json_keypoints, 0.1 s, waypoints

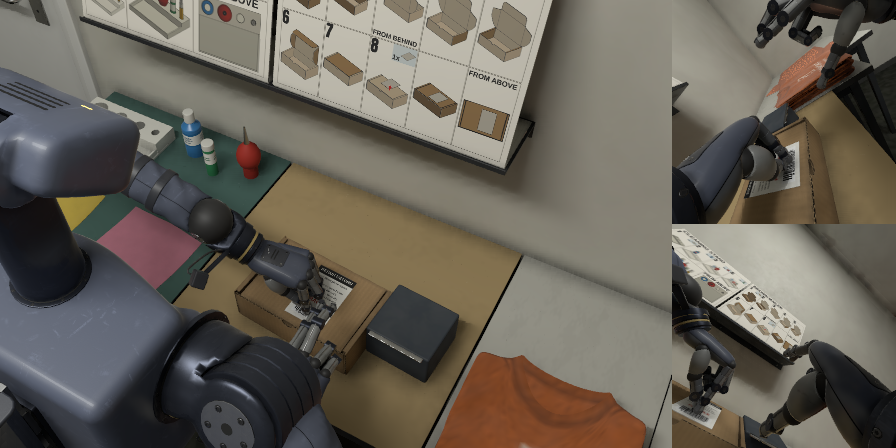R 303 -148 177, 95 3 -32, 32 1 95, 96, tips 15 -12 123, 24 105 124, 7 106 126, -10 40 66, -21 40 59. L 393 -64 82, 6 -34 -94, -16 93 -34, 0, tips 7 -46 123, 17 -48 125, 6 -43 74, -10 -41 66, -21 -39 59. Base. Camera -189 -482 1135, 56 34 -76, 50 -87 -2
{"right": {"points": [189.9, -151.7, 215.8, 284.6, -148.5, 122.0, 322.2, -147.7, 231.8], "thumb": [14.9, -12.2, 122.9], "index": [23.6, 105.4, 124.4], "middle": [6.8, 106.3, 125.6], "ring": [-9.6, 39.8, 66.1], "little": [-21.1, 39.5, 59.4]}, "left": {"points": [386.4, -23.3, 195.1, 391.7, -54.7, 79.0, 394.9, -73.2, 85.8], "thumb": [7.5, -45.8, 122.7], "index": [17.4, -47.8, 124.5], "middle": [6.4, -43.4, 74.1], "ring": [-9.6, -40.5, 66.1], "little": [-21.2, -39.2, 59.1]}, "base": [0.0, 0.0, 0.000]}

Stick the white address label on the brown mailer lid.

{"right": {"points": [190.6, -151.3, 215.9, 284.9, -148.8, 121.8, 322.9, -147.3, 231.4], "thumb": [14.9, -11.6, 123.5], "index": [23.6, 105.6, 124.4], "middle": [6.7, 105.8, 125.5], "ring": [-9.7, 39.9, 66.2], "little": [-20.8, 39.6, 59.4]}, "left": {"points": [384.1, -19.6, 214.7, 389.2, -50.5, 98.5, 392.7, -69.0, 105.3], "thumb": [14.5, -41.0, 124.0], "index": [16.4, -52.6, 125.5], "middle": [6.4, -43.4, 73.5], "ring": [-9.6, -40.6, 65.8], "little": [-21.1, -39.3, 58.9]}, "base": [0.0, 0.0, 0.001]}
